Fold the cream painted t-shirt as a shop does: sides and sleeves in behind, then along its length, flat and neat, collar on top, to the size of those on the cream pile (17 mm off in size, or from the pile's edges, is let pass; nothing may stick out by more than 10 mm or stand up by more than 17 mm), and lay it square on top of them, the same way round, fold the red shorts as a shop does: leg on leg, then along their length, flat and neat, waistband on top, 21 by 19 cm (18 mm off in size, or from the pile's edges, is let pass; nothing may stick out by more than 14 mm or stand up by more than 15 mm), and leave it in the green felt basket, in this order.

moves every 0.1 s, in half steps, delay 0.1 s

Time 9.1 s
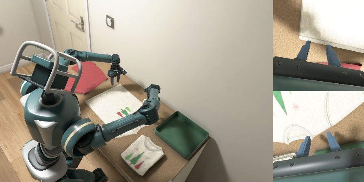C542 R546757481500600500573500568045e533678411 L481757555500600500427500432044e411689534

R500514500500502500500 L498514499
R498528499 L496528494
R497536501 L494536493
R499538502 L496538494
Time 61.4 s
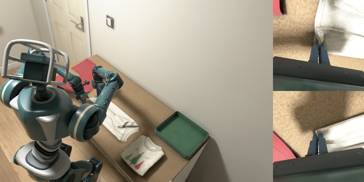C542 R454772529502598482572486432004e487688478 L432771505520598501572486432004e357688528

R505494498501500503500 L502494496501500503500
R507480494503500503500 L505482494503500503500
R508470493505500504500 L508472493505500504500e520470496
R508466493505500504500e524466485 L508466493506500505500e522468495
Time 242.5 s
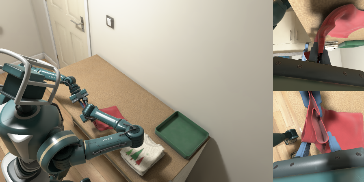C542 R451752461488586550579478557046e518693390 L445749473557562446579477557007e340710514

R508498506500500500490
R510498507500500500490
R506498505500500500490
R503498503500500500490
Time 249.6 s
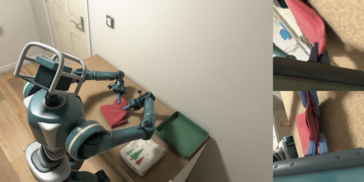C542 R502764493427568507564564543006e534713415 L494763506508549413564564542007e424719522

hold
R501500498500500500514 L499500502500500500513
hold
hold
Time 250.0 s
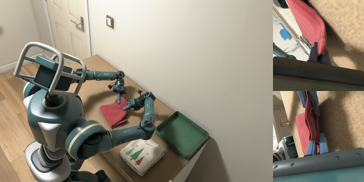C542 R503764493427568507564564543013e534713415 L494763506508549413564564542013e424719522

L500500500
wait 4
R498498499
hold
hold
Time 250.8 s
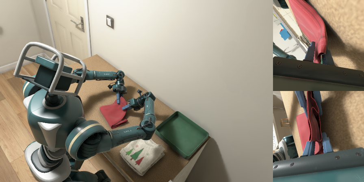C542 R502764493427568507564564543020e534713415 L494763506508549413564564542020e424719522

hold
R509500495 L492500512
R517500488 L485500524
R523498484 L481498533
R526498481 L479496537
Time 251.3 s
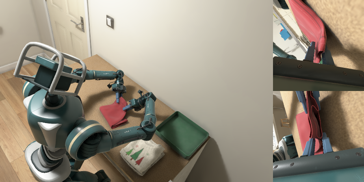C542 R504764491427568508564564543020e535713414 L493763509508549413564564543020e424718522

R531496481 L477496540503500497500
R531494481 L479496541506500492500
R530492483 L480492539507500490500
R529492485 L481490537508500488500
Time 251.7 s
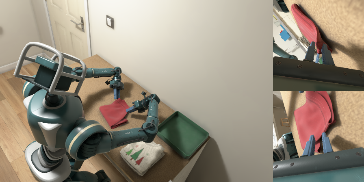C542 R510763487427568507564564543020e537713410 L488762517510551414565562544020e422717524

R524490487 L486492531508500488500
R521492488 L488492526507500490500
R512496492 L493494516
hold
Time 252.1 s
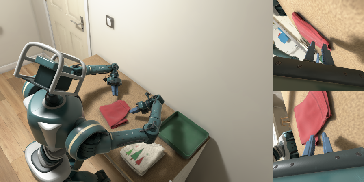C542 R516761484427568508564564543020e538711408 L484760524514554417570553547020e417715527

hold
hold
R495484498501498492522 L498486495508502497522
R490468493503498484500 L493470490515506496500
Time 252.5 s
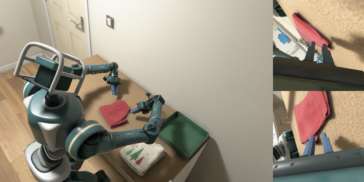C542 R516760484428568507564564543020e538711408 L484760525514555418571553548020e417715527

R484460491505496480500e517458477 L489460486520506494500
R482460487504494477500e515456476 L489460482525506494500
R478462486505494474500 L486464478527508493500
R476466485506494472500 L483466475527508493500
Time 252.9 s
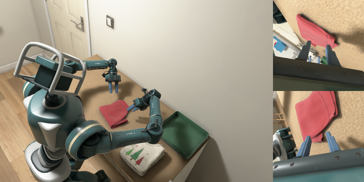C542 R513752482439579508572551547042e542703403 L482752521513568428575541552042e407709532

R473474483506494472500 L482476472527508493500
R469484481505494469500 L482486468530510492500
R465496480506496468500 L480496462533508491500
R464504477506498468500 L479504460533502491500
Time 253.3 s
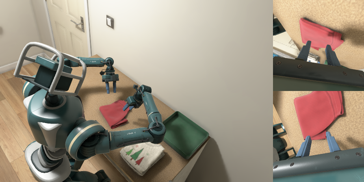C542 R507747478459591510579531553042e544696399 L478747514513582444581524554042e398703535

R461510476506498468500 L478510457533500491500
R457516474506500468500 L477514454533502491500
R455520473507500470500 L478518453530502492500
R456526471506498472500 L478524453527500493500
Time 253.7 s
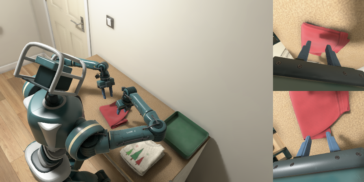C542 R498750472482597515584507554042e544690398 L473750505519592467582504557042e390700536

R458532472503500473500 L479528453527500493500
R459532475504500476500 L479530453525502494500
R461534476504500477500 L480532456522502495500
R466532478502500481500 L483530464520500496500
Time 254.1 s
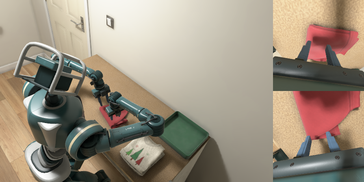C542 R488756466501598519583489555042e542688404 L469756495524596485582488556042e388700536

R481520489502500490500 L490520478
R495506498 L497508492503500499500
L500500500
R500500500
